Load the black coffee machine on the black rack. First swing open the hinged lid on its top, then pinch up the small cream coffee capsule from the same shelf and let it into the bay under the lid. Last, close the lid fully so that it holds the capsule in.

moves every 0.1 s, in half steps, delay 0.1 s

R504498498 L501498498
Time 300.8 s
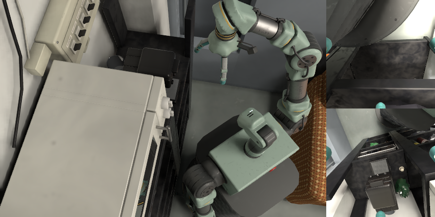C570 R532725370500600500417500444142t500418647i571541647m429541647e590704363 L509999276492599509525511404142t500582647i571459647m429459647e524878250

Rt500508503i497498502m503498502
Rt500537510i482492507m517490507
Rt500568507i463482510m536479510 L500498500
Rt500589489i452477507m546473507
Rt500575476i458479502m541476502
Rt500543479i474487499m525485499
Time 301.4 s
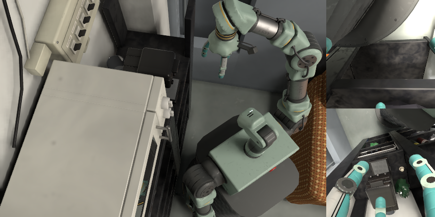C570 R532725370500600500417500444054t500487655i539526657m460523657e590704363 L509999275492599509525511404142t500582647i571459647m429459647e523878250

Ri491496499m508495499
Rt500505496i501500500m501499499
Rt500499500i495495492m506497492
Rt500481510i496494474m505498474
Rt500472514i498495458m499501458
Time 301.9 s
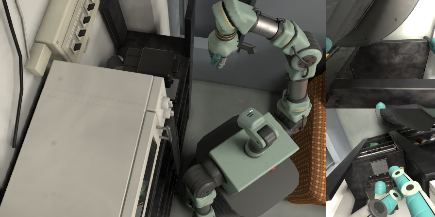C570 R532725370500600500417500444028t500530633i514512655m485508654e590704363 L509999276492599509525511404142t500582647i571459647m429459647e523878250

Rt500476510i508502463m495503465
Rt500481509i505504476m496504480
Rt500489504i503503492m498503494
Rt500497501i502501497m497502497
Rm498501496
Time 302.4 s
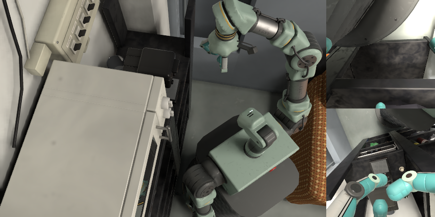C570 R532725370500600500417500444008t500503646i515509610m485508612e590704363 L509999276492599509525511404142t500582647i571459647m429459647e523878250

R499506502498500503500
R494520508497502508500
R488536516492502514500
R484546523491504519500
R480554527488506523500
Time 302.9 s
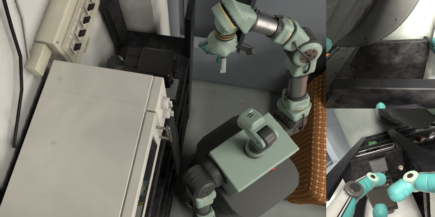C570 R530728371497600498417496445010t500500647i516509609m483509608e592707370 L509999275492599509525511404142t500582647i571459647m429459647e523878250

R476562527487506525500
R473570527484506528500
R469576529483506530500
R466580532482508531500
R465584534481508533500
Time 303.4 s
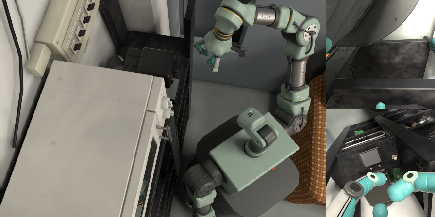C570 R524743377478597489417475449010t500500647i516509609m483509608e597718393 L509999276492599509525511404142t500582647i571459647m429459647e523878250

R465586534481508533500
R466586532482506534500
R466586532482506534500
R468586531482506534500
R468582531482508531500
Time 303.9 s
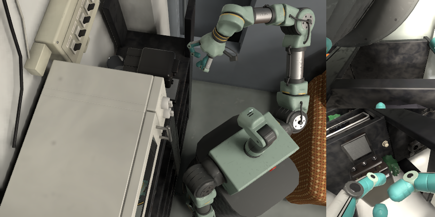C570 R515761385455586478424450459010t500500647i516509609m483509608e604738413 L509999276492599509525510404142t500582647i571459647m429459647e523878250

R470578530483506530500
R473570527486506527500
R475564521487504525500
R477554518489504522500
R480546517491504519500
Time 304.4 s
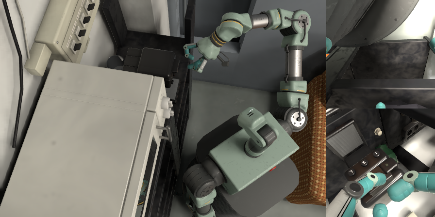C570 R508778391437571471435430470010t500500647i516509609m483509608e609758423 L509999276492599509525510404142t500582647i571459647m429459647e523878250

R485532514493504512500
hold
hold
hold
hold
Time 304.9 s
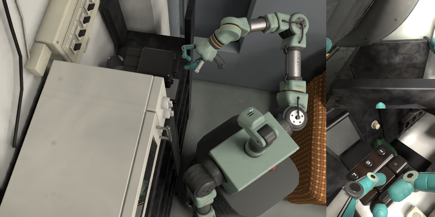C570 R505785394430564469441423474010t500500647i516509609m483509608e611766426 L509999276492599509525510404142t500582647i571459647m429459647e524878250

hold
hold
R501496496
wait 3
R498498499499500504500
R493500502497502508500
R488502506496504509500
R481502509496506512500
